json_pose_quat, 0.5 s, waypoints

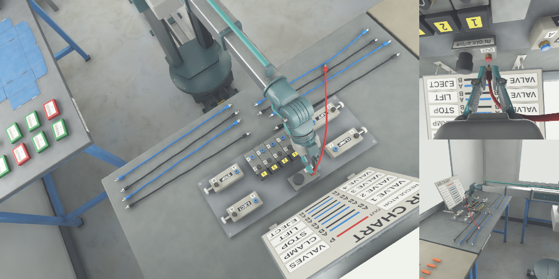R 1053 2 97, 55 -5 -83, 8 100 0, 12. Base. Camera 1158 -243 1066, -36 1 -93, 51 84 -19
{"arm": {"position": [1.053, 0.002, 0.097], "rotation": [0.290, 0.039, 0.956, -0.012], "gripper": 0.012}, "base": [0.000, 0.000, 0.000]}

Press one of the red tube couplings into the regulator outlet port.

{"arm": {"position": [1.055, 0.002, 0.093], "rotation": [0.290, 0.040, 0.956, -0.012], "gripper": 0.000}, "base": [-0.001, 0.000, 0.000]}
